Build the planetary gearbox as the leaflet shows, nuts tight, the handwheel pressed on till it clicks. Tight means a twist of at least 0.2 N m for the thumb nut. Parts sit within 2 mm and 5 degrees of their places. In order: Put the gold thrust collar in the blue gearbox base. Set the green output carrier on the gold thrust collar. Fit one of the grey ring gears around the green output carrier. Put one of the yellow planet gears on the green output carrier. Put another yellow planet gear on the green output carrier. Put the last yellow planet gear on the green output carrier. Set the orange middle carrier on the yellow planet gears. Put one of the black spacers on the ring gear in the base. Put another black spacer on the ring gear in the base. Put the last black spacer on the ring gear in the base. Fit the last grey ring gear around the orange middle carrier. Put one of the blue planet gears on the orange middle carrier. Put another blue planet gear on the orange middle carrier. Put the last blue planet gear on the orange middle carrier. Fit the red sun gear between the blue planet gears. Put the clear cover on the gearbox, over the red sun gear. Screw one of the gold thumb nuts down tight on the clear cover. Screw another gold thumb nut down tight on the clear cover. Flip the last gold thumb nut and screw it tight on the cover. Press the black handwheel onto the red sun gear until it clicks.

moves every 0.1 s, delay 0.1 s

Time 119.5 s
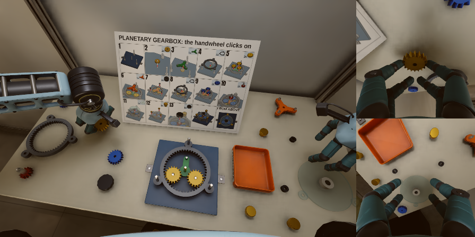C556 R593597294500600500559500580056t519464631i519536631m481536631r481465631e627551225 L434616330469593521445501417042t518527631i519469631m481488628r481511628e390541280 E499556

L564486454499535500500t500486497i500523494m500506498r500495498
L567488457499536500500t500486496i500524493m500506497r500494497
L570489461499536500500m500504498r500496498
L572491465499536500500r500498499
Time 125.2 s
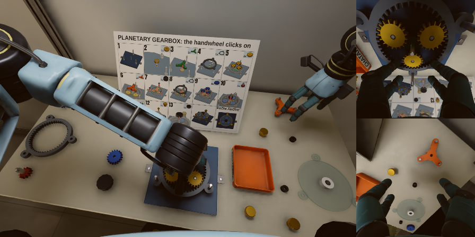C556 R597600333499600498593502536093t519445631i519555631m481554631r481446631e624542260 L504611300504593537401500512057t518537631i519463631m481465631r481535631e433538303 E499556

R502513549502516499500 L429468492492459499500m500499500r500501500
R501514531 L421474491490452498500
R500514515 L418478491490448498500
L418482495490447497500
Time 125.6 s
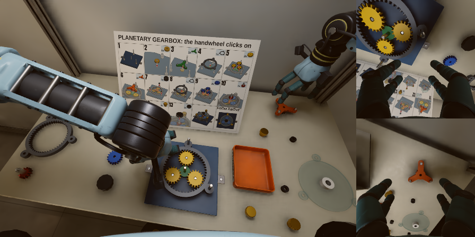C556 R598604348499600498598501519093t519445631i519555631m481554631r481446631e617541274 L482601297493596528405502469057t518536631i519463631m481464631r481536631e416534297 E499556

R500505500 L418484500490446495500
L417486502491446494500
L413488502492446492500
L409490495494446492500
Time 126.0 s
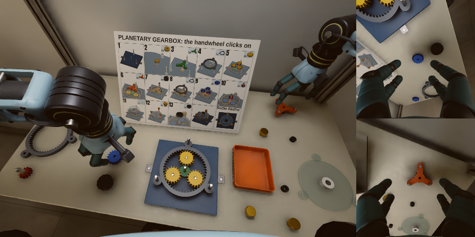C556 R598606349499600499598501518093t519445631i519555631m481554631r481446631e617542275 L456596298488599511439501421057t518536631i519463631m481464631r481536631e391535280 E499556

L407491488496446491500
L410493480497447491500
L416495475499451492500
L427500478499464494500
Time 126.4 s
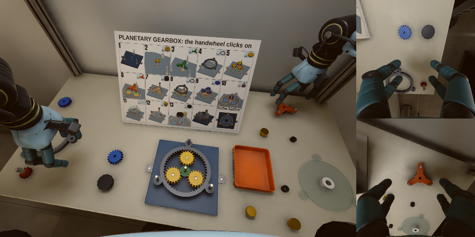C556 R599606349500600500598500518093t519445631i519555631m481554631r481446631e617542276 L428593295497600501493501400057t518536631i519463631m481464631r481536631e374543246 E499556

L440504484e506518440
L460509492499491500500
L479512496
L491510498
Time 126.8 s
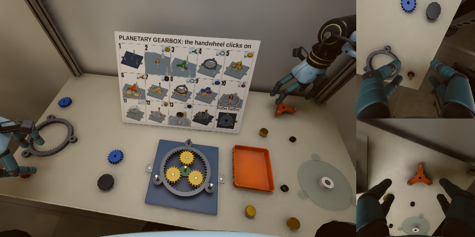C556 R599607350500600500598500518093t519445631i519555631m481554631r481446631e617542276 L410595290501600500518500402057t518536631i519463631m481464631r481536631e375550223 E499556

L498506498
hold
hold
hold
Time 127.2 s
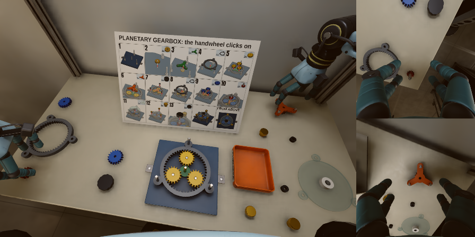C556 R598607350500600500598500518093t519445631i519555631m481554631r481446631e617542276 L408597290500600500518500402057t518536631i519463631m481464631r481536631e375550221 E499556

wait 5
R503504500 L500500500
R505510501501501500500
R508522502
R509532502 L501499499
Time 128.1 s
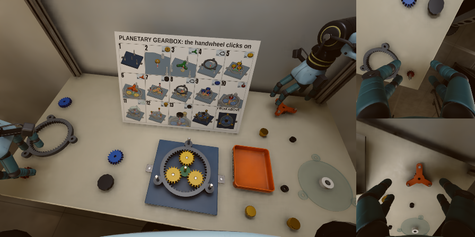C556 R599609350500600500598500518093t519445631i519555631m481554631r481446631e617542276 L408597290500600500518500402057t518536631i519463631m481464631r481536631e375550222 E499556

R508537501500501500500
R504535500
R502527500
R500519499
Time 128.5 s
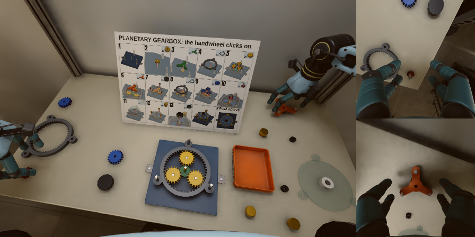C556 R601620351499600500599501517093t519445631i519555631m481554631r481446631e616546277 L409597290500600500518500402057t518536631i519463631m481464631r481536631e375550222 E499556

R500511499
hold
R500502499
hold
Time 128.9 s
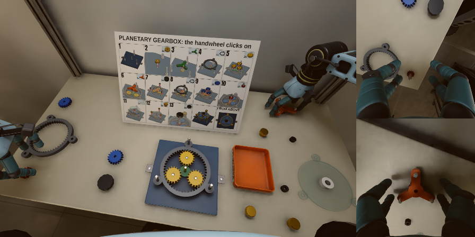C556 R602624351500600500599500517093t519445631i519555631m481554631r481446631e615547278 L409597290500600500518500402057t518536631i519463631m481464631r481536631e375550222 E499556

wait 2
Rt500512500i500489500m500488500r500511500 L500500499
hold
Rt500512500i500489500m500489500r500511500
Rt500511500i500489500m500501500r500498500
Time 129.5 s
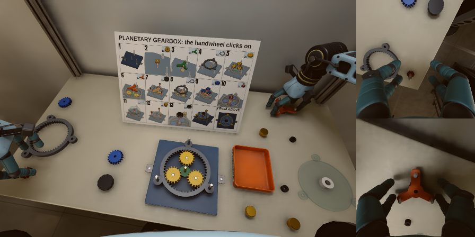C556 R602624351500600500599500517078t519454631i519548631m481548631r481451631e615548278 L409597290500600500518500402057t518536631i519463631m481464631r481536631e375550222 E499556

Rt500512500i500489500m500502500r500498500
Rt500512500i500489500
Rt500512500i500489500
Rt500512500i500488500
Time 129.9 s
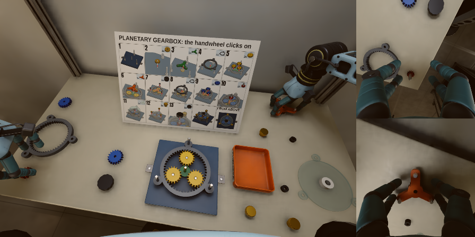C556 R602624351500600500599500517053t519467631i519536631m481549631r481450631e615548278 L409597290500600500518500402057t518536631i519463631m481464631r481536631e375550222 E499556

Rt500512500i500488500
Rt500513500i500487500
Rt500506500i500487500
Rt500506500i500494500
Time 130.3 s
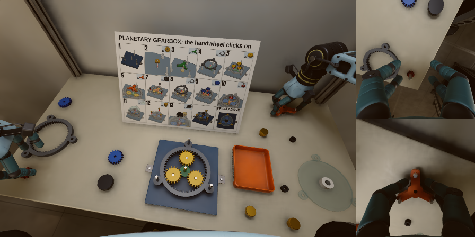C556 R602624351500600500599500517026t519481631i519524632m481549631r481450631e615548278 L409597290500600500518500402057t518536631i519463631m481464631r481536631e375550222 E499556

Ri500494500
Rt500504498i500495498m500495500r500505500
Rt500507497i500489496m500488501r500512501
Rt500510495i500483492m500481500r500519500
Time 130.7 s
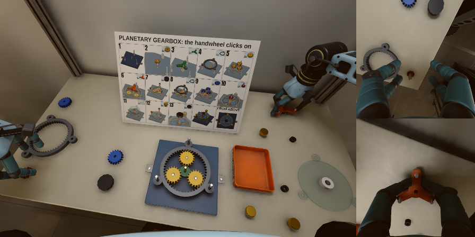C556 R602624351500600500599500517015t519486631i519517632m481548631r481451631e615548278 L409597290500600500518500402057t518536631i519463631m481464631r481536631e375550222 E499556

R500496499t500510496
R500489499
R494479492500498500500
R483471481500494500500
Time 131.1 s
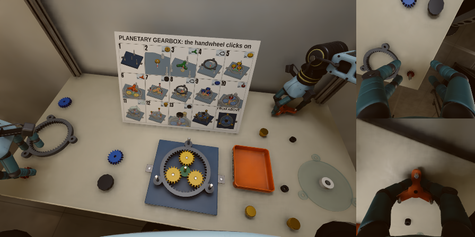C556 R601622351500600500599500517013t519487630i519516631m481546631r481452631e616547277 L409597290500600500518500402057t518536631i519463631m481464631r481536631e375550222 E499556

R470468468500487500500
R458470457500477500500
R450474451500469500500
R445479448499464500500
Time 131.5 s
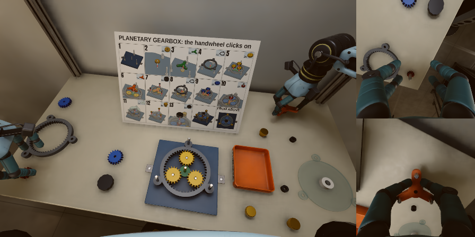C556 R594614343500600501596500528013t519487630i519516631m481546631r481452631e620544272 L409597290500600500518500402057t518536631i519463631m481464631r481536631e375550222 E499556

R443483448499463500500
R441486448499462500500e501495496
R440488450499462500500e498493503
R438489450498462500500
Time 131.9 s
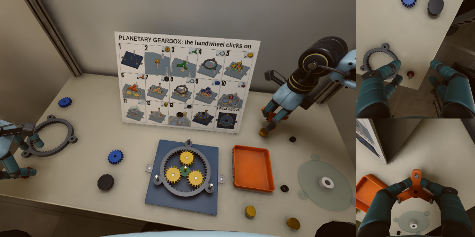C556 R576608327501600501577499564013t519487630i519516631m481546631r481452631e622543266 L409597290500600500518500402057t518536631i519463631m481464631r481536631e375550222 E499556

R437490452498462500500
R435490454498462501500
R434492456499462501500
R433492457499462501500e468489542
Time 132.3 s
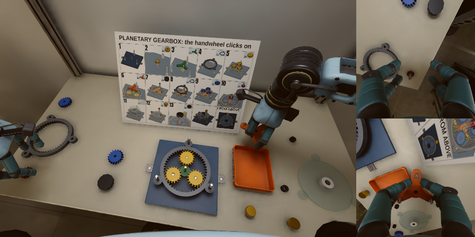C556 R553604311501600501539499592013t519487630i519516631m481546631r481452631e618540274 L409597290500600500518500402057t518536631i519463631m481464631r481536631e375550222 E499556

R432493459499462501500e459487547
R431494461499461500500
R429496465499463501500
R429497469499465501500
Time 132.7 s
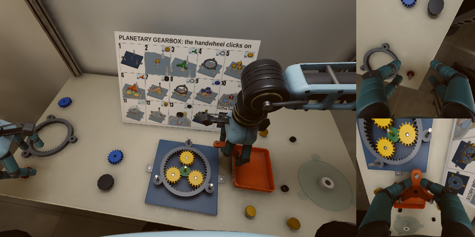C556 R534602300501600501504499600013t519487630i519516631m481546631r481452631e608537286 L409597290500600500518500402057t518536631i519463631m481464631r481536631e375550222 E499556

R433500474499473501500i500485494
R442504480499483501500
R457509487
R475512493e471503510
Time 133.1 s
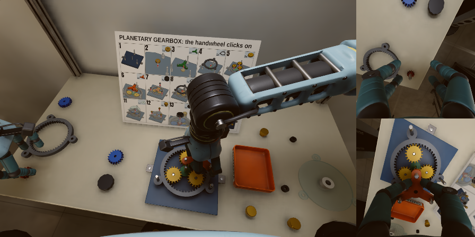C556 R513602291502600500471500596013t519487630i519516631m481546631r481452631e587536300 L409597290500600500518500402057t518536631i519463631m481464631r481536631e375550222 E499556

R489512496
R497509498
hold
R500502499
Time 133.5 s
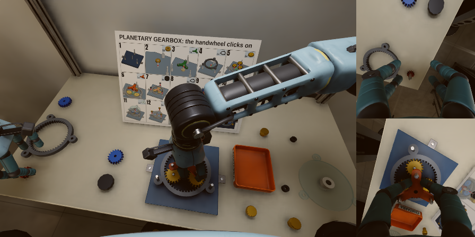C556 R506605290501600500469500595013t519487630i519516631m481546631r481452631e580536303 L409596290500600500518500402057t518536631i519463631m481464631r481536631e375550222 E499556

hold
hold
R501500499
hold
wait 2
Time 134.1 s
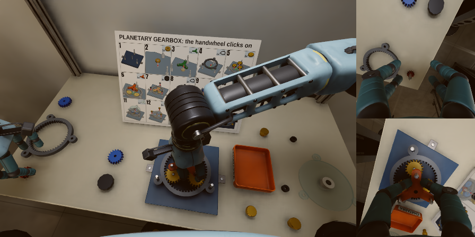C556 R506606290501600500469500595013t519487630i519516631m481546631r481452631e580537303 L409596290500600500518500402057t518536631i519463631m481464631r481536631e375550222 E499556

hold
R502500499
hold
Rt500508497i500486495m500485499r500516500
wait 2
R502499499500497499500
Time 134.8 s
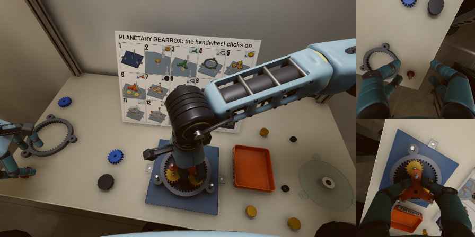C556 R506606290501600500469500595013t519487630i519516631m481546631r481452631e580537303 L409596290500600500518500402057t518536631i519463631m481464631r481536631e375550222 E499556

R502499498501493498500
R502499498501489497500
R502500498501487497500
R502501498501489497500
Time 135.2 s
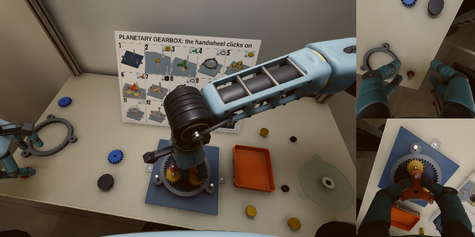C556 R507606290503600501462500592013t519487630i519516631m481546631r481452631e579536303 L409596290500600500518500402057t518536631i519463631m481464631r481536631e375550222 E499556

R502504498501493498500
R502505499
R501507499
R501507499
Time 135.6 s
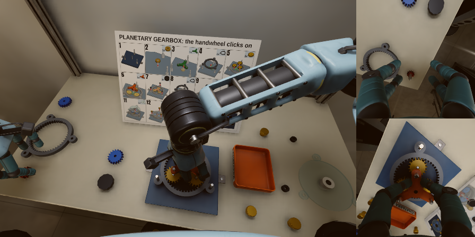C556 R507607290505600502455501589013t519487630i519516631m481546631r481452631e578537303 L409596290500600500518500402057t518536631i519463631m481464631r481536631e375550222 E499556

R501507499
R501507499
R501499499
hold
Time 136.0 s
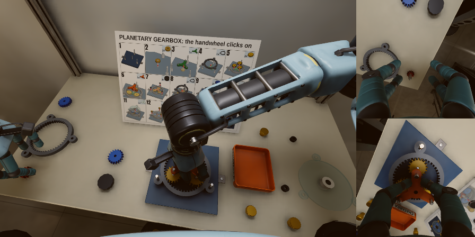C555 R507609290505600502454500589013t519487630i519516631m481546631r481452631e577537304 L409596290500600500518500402057t518536631i519463631m481464631r481536631e375550222 E499556

hold
hold
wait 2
R501498499
R501496499
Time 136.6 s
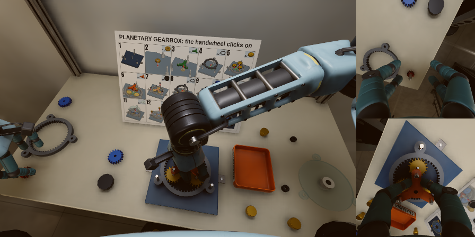C556 R507608289505600502455501589013t519487630i519516631m481546631r481452631e578537303 L409596290500600500518500402057t518536631i519463631m481464631r481536631e375550222 E499556

hold
hold
hold
hold
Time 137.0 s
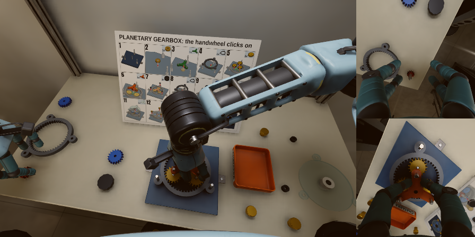C556 R507607289505600502455501589013t519487630i519516631m481546631r481452631e578537303 L409596290500600500518500402057t518536631i519463631m481464631r481536631e375550222 E499556

R501500500500501500500
R500499500500504501500
R500499500500506501500
hold
R501501499
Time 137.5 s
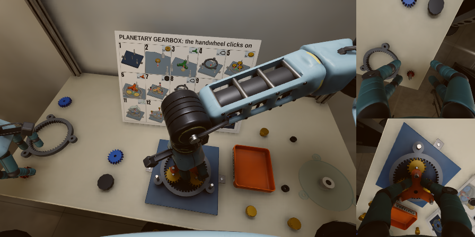C556 R507607290504600501458500591013t519487630i519516631m481546631r481452631e578537303 L409596290500600500518500402057t518536631i519463631m481464631r481536631e375550222 E499556

R501504499
R501506499
R501507499
R501507499
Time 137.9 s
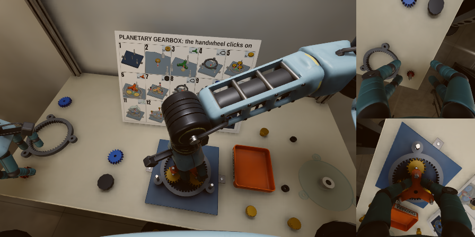C556 R507608290504600501460500591013t519487630i519516631m481546631r481452631e578537303 L409596290500600500518500402057t518536631i519463631m481464631r481536631e375550222 E499556

R501508499
R502508499
R502507499
R502507499
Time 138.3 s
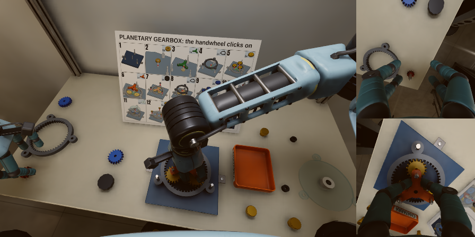C556 R507611290504600501459500591013t519487630i519516631m481546631r481452631e578539304 L409596290500600500518500402057t518536631i519463631m481464631r481536631e375550222 E499556

R501507499
R501508499
R501508499
R502507499
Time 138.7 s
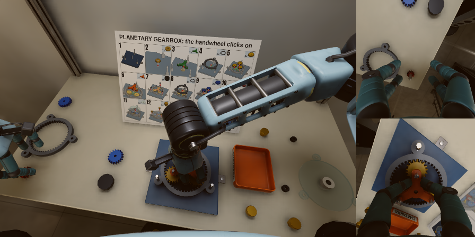C556 R507613290504600501459500591013t519487630i519516631m481546631r481452631e577540304 L409596290500600500518500402057t518536631i519463631m481464631r481536631e375550222 E499556

R502507499
hold
R501503500
hold
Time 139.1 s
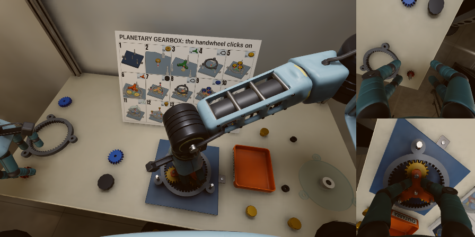C556 R507615290504600501459500591013t519487630i519516631m481546631r481452631e577541304 L409596290500600500518500402057t518536631i519463631m481464631r481536631e375550222 E499556

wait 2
Rt500506498i500488496m500487500r500513500
Rt500503499i500495498m500495500r500505500
R501498499t500499500i500501500m500501500r500499500
R502497499t500497500i500503500m500503500r500497500
R502491499t500495500i500505500m500505500r500496500
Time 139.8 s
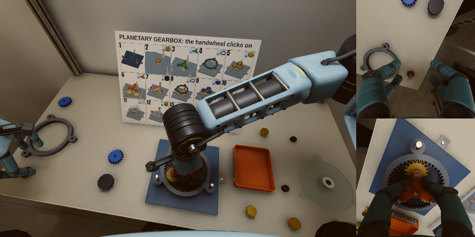C556 R507615290504600501459500591015t519485631i519517631m481547631r481451631e577541304 L409596290500600500518500402057t518536631i519463631m481464631r481536631e375550222 E499556

R503483500t500475500i500525500m500514500r500486500
R511470502500501500500t500464500i500535500m500518500r500484500
R524461506500502499500t500467500i500532500
R543461512500507498500m500508500
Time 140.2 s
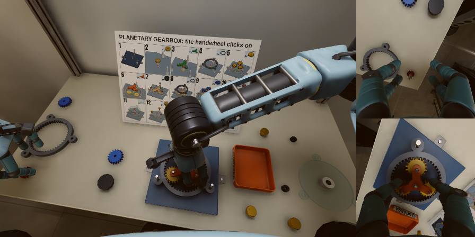C556 R508609290504600502460500592066t519458632i519541632m481562631r481438631e579539303 L409596290500600500518500402057t518536631i519463631m481464631r481536631e375550222 E499556

R561468517501513497500i500509499m500502500r500498500
R573476521501517496500m500497500
R578481522501519496500t500499500m500493500r500504500e566496453
R579485523501519495500m500491500r500507500e562499448
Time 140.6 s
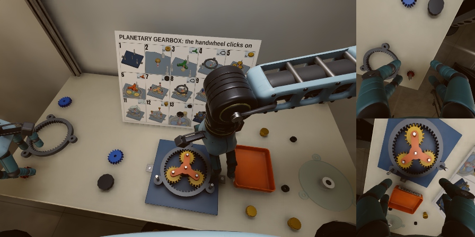C556 R527599296506600502472500596092t519446631i519554631m481565631r481434631e596534295 L409596290500600500518500402057t518536631i519463631m481464631r481536631e375550222 E499556

R580487522501519495500m500491500r500509500e553503445
R580489522500519494500r500509500
R580490523500519494500
R581492523500520494500
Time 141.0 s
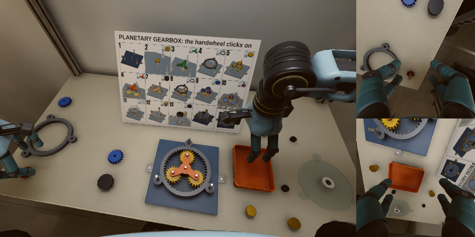C556 R552595304511599501493500600093t519446631i519554631m481555631r481443632e615535277 L409596290500600500518500402057t518536631i519463631m481464631r481536631e375550222 E499556

R581494524500520495500
R580496523500519495500
R577497522500518495500
R569501519500513495500
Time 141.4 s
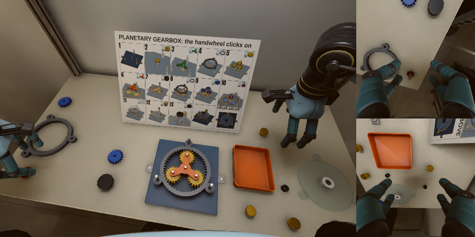C556 R580593312515599497517500599093t519446631i519554631m481554631r481446632e625540259 L409596290500600500518500402057t518536631i519463631m481464631r481536631e375550222 E499556

R557505515
R538510510
R520512505500501498500
R508510501
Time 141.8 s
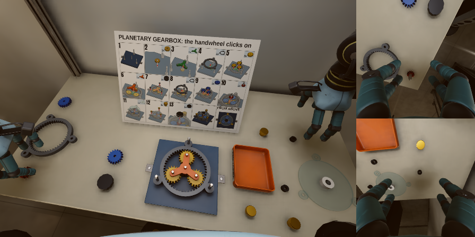C556 R594594316517598495523500597093t519446631i519554631m481554631r481446632e626542255 L409596290500600500518500402057t518536631i519463631m481464631r481536631e375550222 E499556

hold
hold
hold
hold
B497503497
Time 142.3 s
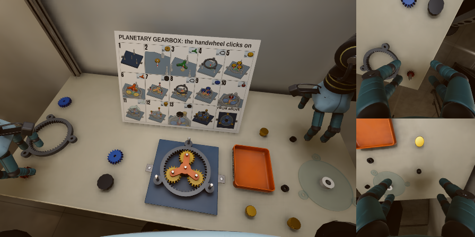C556 R596596317518598495524500597093t519446631i519554631m481554631r481446632e627543254 L409596290500600500518500402057t518536631i519463631m481464631r481536631e375550222 E499556

B490512489
B480524477
B471535466
B465542460
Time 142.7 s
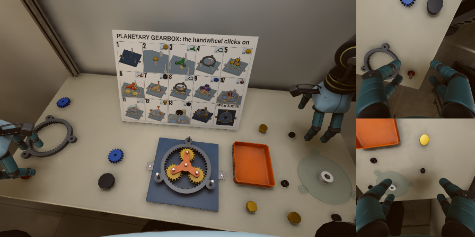C556 R595597316518598495524501597093t519446631i519554631m481554631r481446632e625543252 L408596289499600499518500402057t518536631i519463631m481464631r481536631e373550220 E499556

B464545458
B466541461
B473533468
B482522478
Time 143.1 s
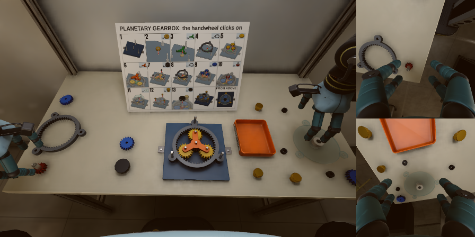C555 R596596317518598496524500597093t519446631i519554631m481554631r481446632e627543256 L409596290500600500518500402057t518536631i519463631m481464631r481536631e376550223 E499556

hold
hold
hold
hold
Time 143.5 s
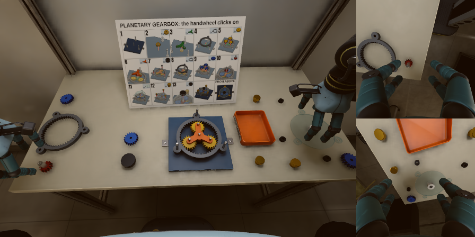C555 R596596317518598496524500597093t519446631i519554631m481554631r481446632e628543255 L409596290500600500518500402057t518536631i519463631m481464631r481536631e376550223 E499556

hold
hold
hold
hold
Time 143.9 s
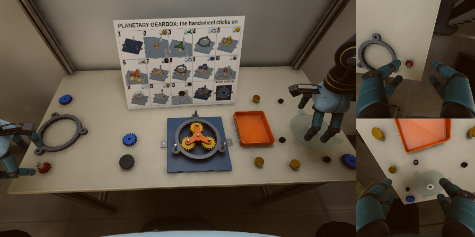C556 R596596317518598495524500597093t519446631i519554631m481554631r481446632e627543254 L409596290500600500518500402057t518536631i519463631m481464631r481536631e375550222 E499556

hold
hold
hold
R500500498t500501500i500499500m500499500
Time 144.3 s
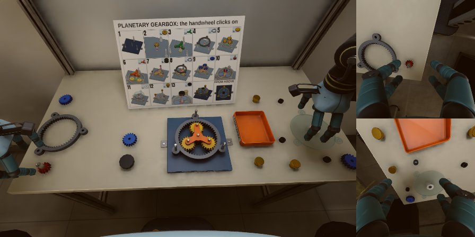C556 R596597317518598495524500597093t519446631i519554631m481554631r481446632e626543254 L409596290500600500518500402057t518536631i519463631m481464631r481536631e375550222 E499556

R500506499t500512500i500488500m500488500r500511500
R500513499
R500523500t500512500i500489500m500488500
R499530500t500512500i500489500m500489500r500510500
